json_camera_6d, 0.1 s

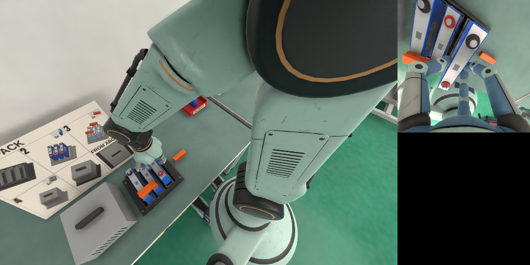R -165 111 527, 0 53 85, 73 -58 36, 14, tips 0 -34 146, 5 3 145, -5 3 145. Base. Camera 650, 0 -54 -84
{"arm": {"position": [-0.165, 0.111, 0.527], "rotation": [-0.687, -0.614, 0.387, 0.726, -0.585, 0.361], "gripper": 0.014, "thumb": [0.000, -0.034, 0.146], "index": [0.005, 0.003, 0.145], "middle": [-0.005, 0.003, 0.145]}, "base": [0.000, 0.000, 0.000]}

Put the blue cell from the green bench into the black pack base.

{"arm": {"position": [-0.165, 0.114, 0.533], "rotation": [-0.687, -0.616, 0.385, 0.726, -0.582, 0.366], "gripper": 0.026, "thumb": [0.000, -0.006, 0.134], "index": [-0.025, -0.014, 0.117], "middle": [0.024, -0.014, 0.118]}, "base": [0.000, 0.000, 0.000]}
